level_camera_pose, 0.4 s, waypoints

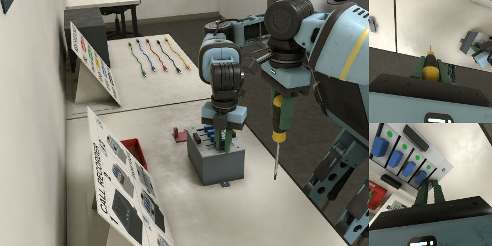R 85 585 933, -2 100 1, 93 2 -37, 15. L 183 390 721, 1 100 0, -26 0 97, 29. Base. Camera 702, -2 48 88, 100 4 0
R521646483498600501593502463015 L546598430501600500474500597029 B500500500

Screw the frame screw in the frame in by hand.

R521646483499600500599501512015 L546597430500600500474500597000
